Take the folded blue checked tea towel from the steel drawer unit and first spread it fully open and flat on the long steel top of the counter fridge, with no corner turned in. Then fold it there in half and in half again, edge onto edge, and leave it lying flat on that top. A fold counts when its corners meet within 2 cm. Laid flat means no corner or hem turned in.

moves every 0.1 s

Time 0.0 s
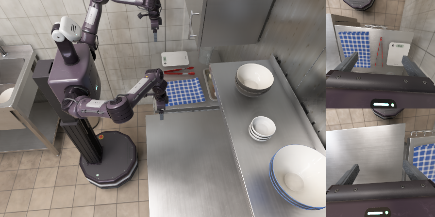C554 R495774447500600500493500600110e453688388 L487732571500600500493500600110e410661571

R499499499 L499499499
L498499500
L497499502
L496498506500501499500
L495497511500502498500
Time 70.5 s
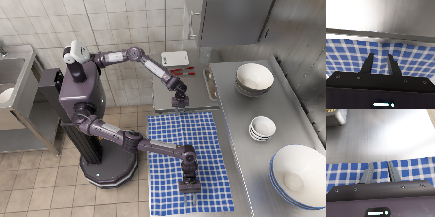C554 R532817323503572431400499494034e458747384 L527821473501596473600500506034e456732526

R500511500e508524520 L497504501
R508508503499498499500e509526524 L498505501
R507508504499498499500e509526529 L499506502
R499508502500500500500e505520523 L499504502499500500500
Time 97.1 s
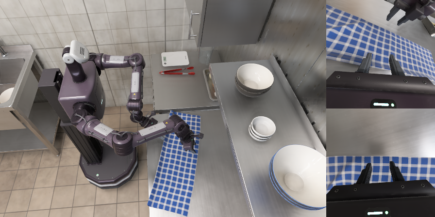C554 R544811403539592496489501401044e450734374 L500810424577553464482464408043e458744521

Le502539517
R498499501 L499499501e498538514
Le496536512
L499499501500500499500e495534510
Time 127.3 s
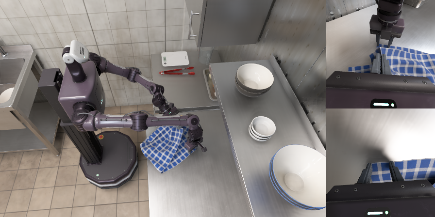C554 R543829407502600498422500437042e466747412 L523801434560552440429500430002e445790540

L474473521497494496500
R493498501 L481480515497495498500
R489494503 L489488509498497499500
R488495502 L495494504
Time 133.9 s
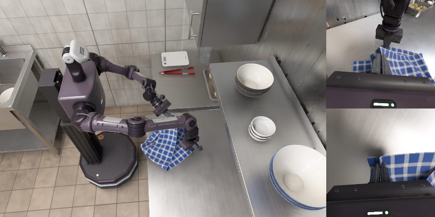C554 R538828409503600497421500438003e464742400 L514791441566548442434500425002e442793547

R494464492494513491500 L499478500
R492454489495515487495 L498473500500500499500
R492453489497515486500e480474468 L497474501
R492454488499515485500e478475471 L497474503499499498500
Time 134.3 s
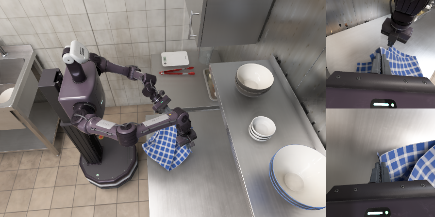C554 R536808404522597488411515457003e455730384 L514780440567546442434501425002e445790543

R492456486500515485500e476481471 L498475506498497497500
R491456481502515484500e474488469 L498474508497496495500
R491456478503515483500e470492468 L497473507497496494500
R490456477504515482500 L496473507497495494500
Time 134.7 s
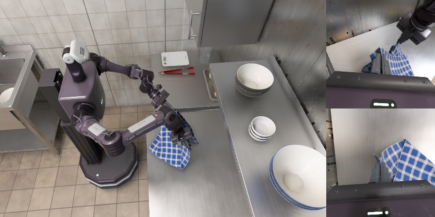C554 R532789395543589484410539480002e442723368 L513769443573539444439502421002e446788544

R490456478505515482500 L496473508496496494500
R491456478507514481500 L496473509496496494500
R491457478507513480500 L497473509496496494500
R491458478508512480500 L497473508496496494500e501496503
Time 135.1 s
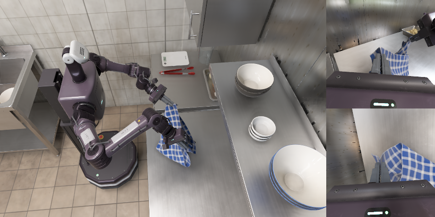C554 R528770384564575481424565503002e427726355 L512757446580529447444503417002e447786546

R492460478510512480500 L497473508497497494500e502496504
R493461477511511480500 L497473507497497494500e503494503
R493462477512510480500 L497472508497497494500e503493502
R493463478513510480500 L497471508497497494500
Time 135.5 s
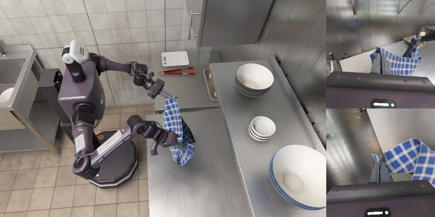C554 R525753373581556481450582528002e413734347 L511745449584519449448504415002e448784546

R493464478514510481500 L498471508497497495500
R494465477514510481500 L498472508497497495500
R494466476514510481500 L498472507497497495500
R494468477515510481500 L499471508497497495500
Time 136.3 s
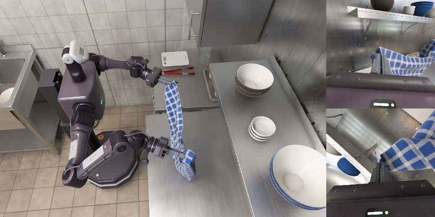C554 R521725352594515470512568572002e397750342 L511721455590502456456503410002e451775546

R497475478516508481500 L500480508498497496500e503489506
R497479480517507481500 L500484509497497496500e501489511
R497482481518506481500 L500486508497497496500e501489512
R499485481518506481500 L501489508497497496500
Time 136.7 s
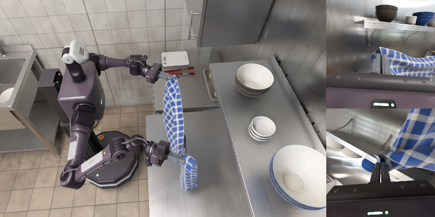C554 R521717343593499463534543584002e393754342 L512715458591495460460502408002e452771549

R500487481517505481500 L501491508497497497500
R500488481517505481500 L501492509497497497500
R499490482516505482500 L501493508497497497500
R499493491510503488500 L500496505
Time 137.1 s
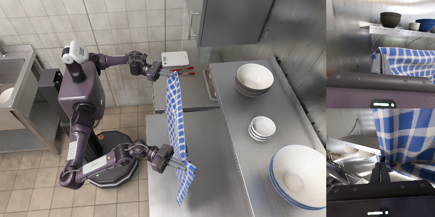C554 R522712334587485453548508587002e392755342 L513712461593490464464500407002e452766555

R498497498
R498498501 L498499502
hold
hold
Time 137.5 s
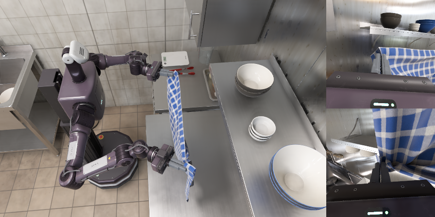C554 R521712334586483452549504587002e392755342 L513711461593489465464500407002e452766555

L499499501500499500500
R500498501
R501498502
R500498502
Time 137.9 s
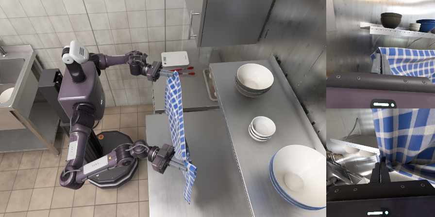C554 R522712334586483452549504587002e393754342 L513711461593489465465500406002e452765555

hold
hold
hold
hold
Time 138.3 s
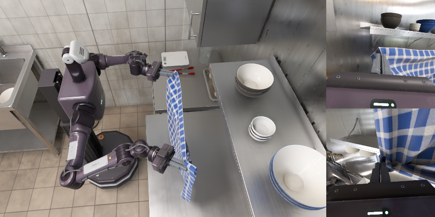C554 R522712334586483452549504587002e393754342 L513711461593489465465500406002e452765555

hold
hold
hold
hold
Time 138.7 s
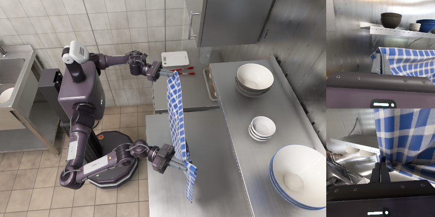C554 R522712334586483452549504587002e393754342 L513711461593489465465500406002e452765555

hold
hold
hold
hold
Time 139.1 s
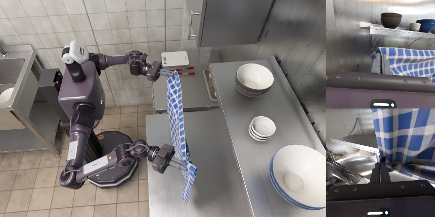C554 R522712334586483452549504587002e393754342 L513711461593489465465500406002e452765555

hold
hold
hold
hold
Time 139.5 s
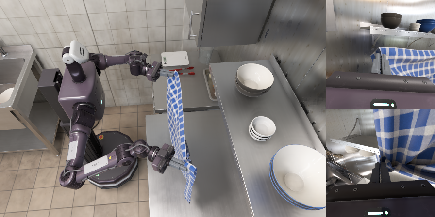C554 R522712334586483452549504587002e393754342 L513711461593489465465500406002e452765555

hold
hold
hold
hold
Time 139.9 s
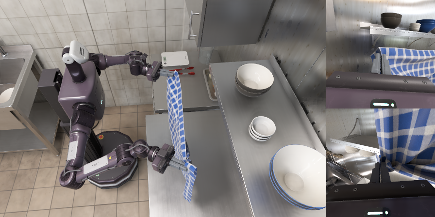C554 R522712334586483452549504587002e393754342 L513711461593489465465500406002e452765555

hold
hold
hold
hold
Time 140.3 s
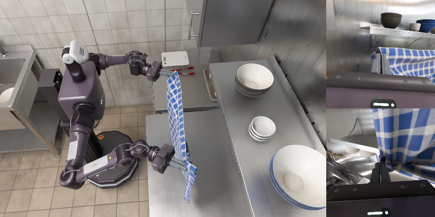C554 R522712334586483452549504587002e393754342 L513711461593489465465500406002e452765555

hold
hold
hold
hold
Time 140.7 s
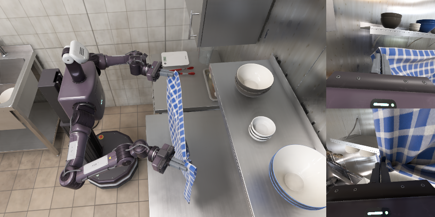C554 R522712334586483452549504587002e393754342 L513711461593489465465500406002e452765555

hold
hold
hold
hold
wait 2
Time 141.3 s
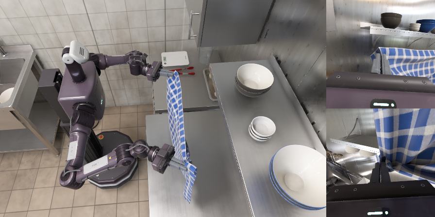C554 R522712334586483452549504587002e393754342 L513711461593489465465500406002e452765555

hold
hold
R513498500501499496500 L516499503496503499500
R528498499501498492500 L534499505492506497500e494491518
R535499499499497491500 L542500506491506493500e495493515
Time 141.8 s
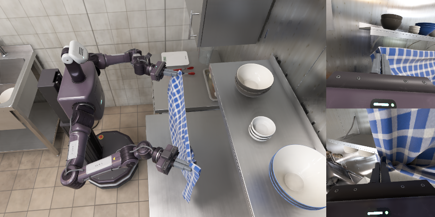C554 R528711333586479453548500588002e397750342 L520711461591486462461495408002e450764559

R535500499498498491500 L542500507492503489500e498495507
R536499499497499492500 L542499507494499488500
R538497500496500495500e539475511 L543498506497497489500
R542498502496501499500e543473516 L545499505500496493500
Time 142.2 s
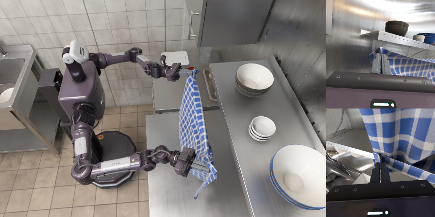C554 R546712332584468457546500589002e411742345 L541712463587469463459494409002e451761558

R545497504496502500500 L547499506501495496500
R546499505496502501500 L547499506502494498500
R542499505497502501500 L543499506503495499500
R524500503 L524499504502497500500
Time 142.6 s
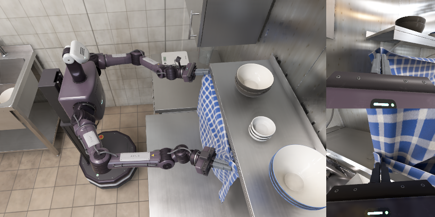C554 R567711334583466456548506587002e430734355 L562712465589466468466499406002e455757547

R504504501500500501500 L504503502501499501500
R488520500504501504500 L489520501502500505500
R481539499508502508500e486506490 L482540501505501509500
R481548499508502510500e486507490 L480549501506501510500
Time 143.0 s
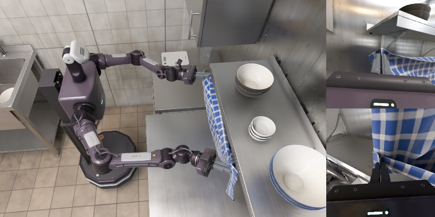C554 R565721334585474454549504587002e428736353 L560721465591474467466500406002e454760551

R481548500507502511500e484508490 L480549501505501511500
R479548500507501513500 L477548500505501511500
R475545499507500514500 L473546499505501511500
R473544498506500514500 L470543499505501510500
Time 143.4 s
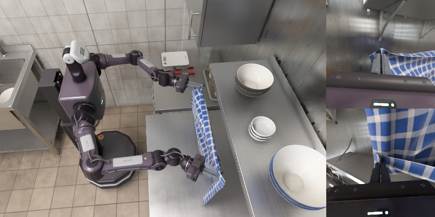C554 R556743333587495451549504587002e418741347 L550743464593492464464502407002e450767559

R473544499506500514500 L470543499505501510500
R474544499506500515500 L471544499506501510500
R475543499506500515500 L471544500506502509500
R474542499506500514500 L470542500507503508500
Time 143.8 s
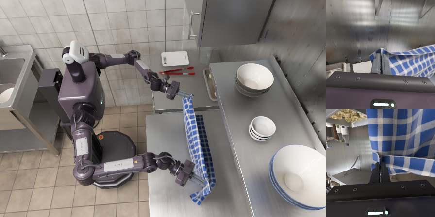C554 R546761332586516452548507587002e409746344 L539761464592507462462504408002e445773564

R472540499505500513500 L470539499509505508500
R470537499504501512500 L469537499511507507500
R470534499504501512500 L468535499512509506500
R469532499504500512500 L467532499514511505500
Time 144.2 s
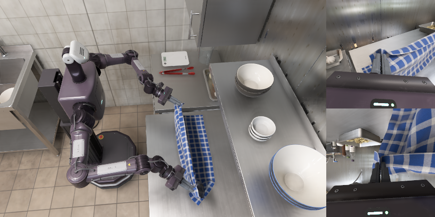C554 R534779332581536453547510588002e401749342 L525779463587523456453512413002e440776570

R468530498504500511500 L467531499516513504500
R467528498503501510500 L467529499517515503500
R467526498503501510500e485509500 L467526499518517503500
R466526498503500510500e483511500 L466526499519517503500
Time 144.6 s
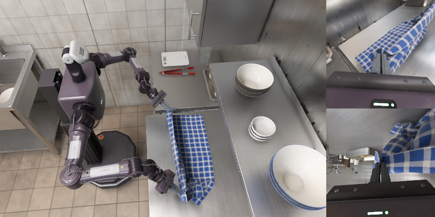C554 R520792331573551455545513588002e392753342 L511792462575540447435529430002e437774575

R467525498503500509500e483511501 L466526499520516504500
R466526497503500510500 L466526498520516504500
R466525498503500510500 L466526499520516504500
R466525498503501509500 L466526499521515504500
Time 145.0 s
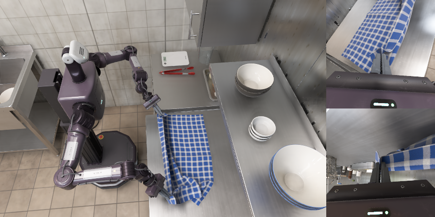C554 R503806330564565459542515589002e383758342 L494806460556562445417543464002e440770573

R467525498502501509500 L466526500521515504500
R466525497502500510500 L465526499520515504500
R465524497503500511500 L465525499519514504500
R464522497503500511500e491505504 L464522500517514506500
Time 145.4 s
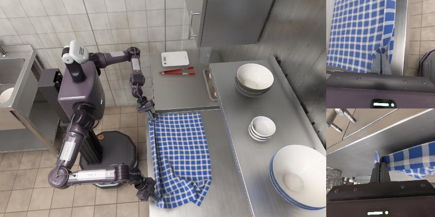C554 R488817329553576462540517590002e376760344 L479818459541580456410544497002e447766565

R463520497503500512500e491505503 L462520500515515508500
R462518497503500513500e495501501 L461518500513515509500e512484479
R465516497503500513500e498498500 L464517500511513509500e512477480
R478509498501500509500e501498499 L478510501507508506500e508484487
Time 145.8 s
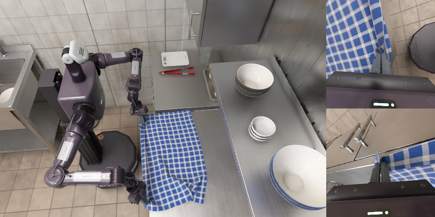C554 R472826328538587467535520592002e371762345 L463826458522591466408531524002e452760556

Le503494495
L498500502501501501500
R501498499
hold
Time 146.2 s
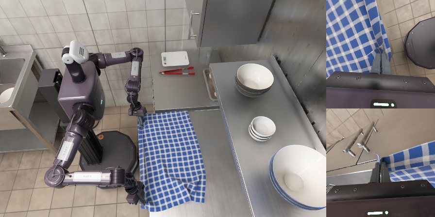C554 R470827328535588467534521592002e372762345 L461827458519593468408529527002e453759554

hold
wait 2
R499499501500500500500
hold
hold
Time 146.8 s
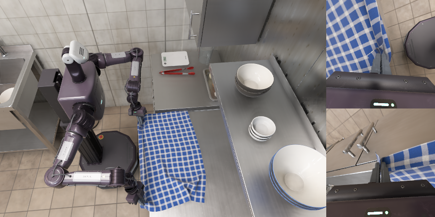C554 R469827329534588468534520592002e371762345 L461827458519593468408528528002e453759554

hold
R501498499499500499510
R501498499499500499509
hold
hold
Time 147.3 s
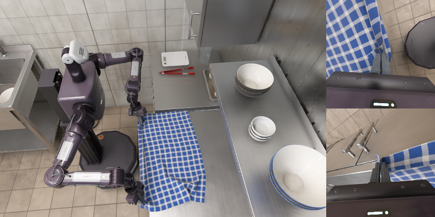C554 R469827329535588468534521592009e371762345 L461827459519593468408528528002e453759554

hold
hold
R500498501500500500511
hold
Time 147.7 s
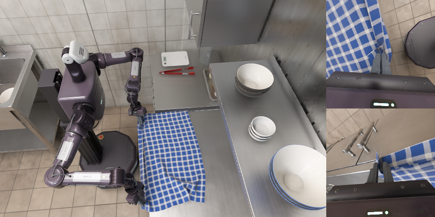C554 R470827328535588468534521592011e371762345 L461827459519593468408528528002e453759554

hold
R499499500
hold
hold
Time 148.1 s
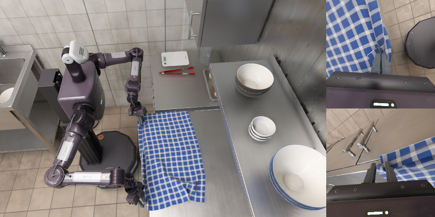C554 R470827328535588467534521592022e371762345 L461827459519593468408528527002e453759554

R499499501500500500512
hold
R499498501
R499487500499501499500
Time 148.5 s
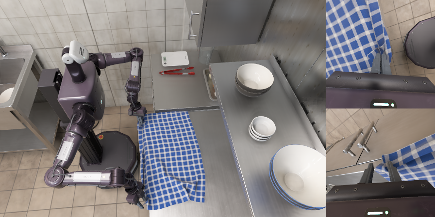C554 R470826328535588467534521592034e372762345 L461827459519593468408528527002e453759554

R498474499
R499469500499499500500e506490498 L499499501
R501470501498497501500e507483496
R508476502496491502500e511481496
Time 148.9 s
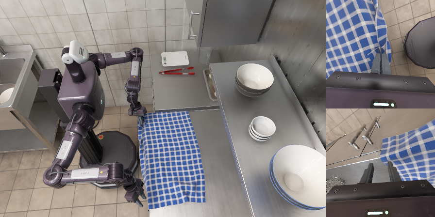C554 R470814328536587466531523592034e372758344 L461827459519593468408528527002e453759554

R516481502494484504500e515482495
R524487502491477505500e518483495
R530492504488472506500e521491495
R532495504487470506500
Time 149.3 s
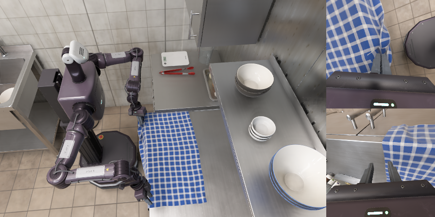C554 R483809329541585468492538592034e379752342 L461827459519593468408528527002e453759554

R533494504486470506500
R532495504485470506500
R533495504485471506500
R532497504485471506500
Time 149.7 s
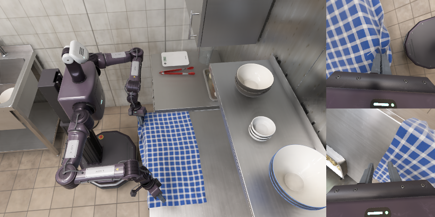C554 R498808330547583469450554568034e390750341 L461827459519593468408528527002e453759554

R531498504485471505500
R530499504484472505500
R529499504483472505496
R528501504483472504500
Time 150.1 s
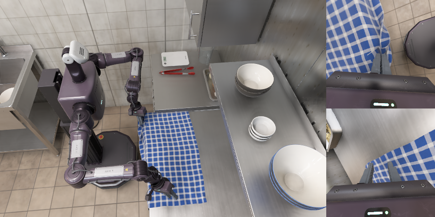C554 R512808332553580472424560525034e399749342 L461827459519593468408528527002e453759554

R528502505483473504494
R527504505482473504500
R525506504481474504500
R525506504480474503497
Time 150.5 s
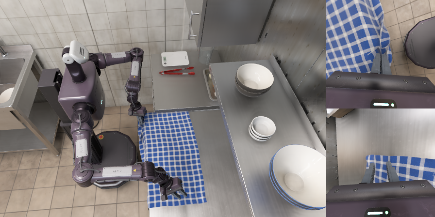C554 R524811333559576473420554476025e407750343 L461827459519593468408528527002e453759554

R525506504479475503495
R525507504479475504500
R525507505478476504497
R525507505477476503500e521500506
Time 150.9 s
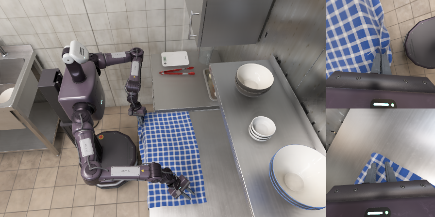C554 R536815335565571473435534432020e415751346 L461827459519593468408528527002e453759554

R525506504477476503500e521499508
R525505504476477503500
R524507504475478504500
R515504503483486502500
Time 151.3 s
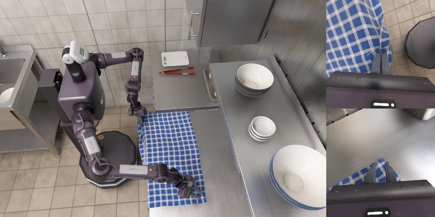C554 R548818336571565472462502408020e424751349 L461827459519593468408528527002e453759554

R504500502494495500497
hold
R498498501500500500500
hold
